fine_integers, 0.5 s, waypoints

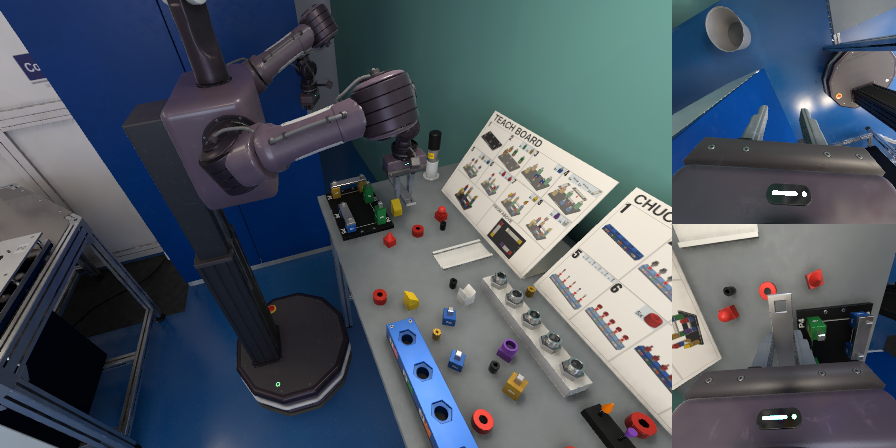R 486 -78 135, 0 -1 -100, -100 0 0, 27. L 323 534 142, -1 0 -100, -43 -90 0, 46. Base. Camera 180 -795 707, 10 74 -66, 97 -22 -11
48560,-7752,13549,22233,-22139,125,2709,32265,53378,14248,30610,-6986,-165,4558,0,0,0

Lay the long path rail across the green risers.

42214,-1062,13020,22345,-21996,101,3,32245,53369,14212,30609,-6986,-167,4558,-1,-13,3
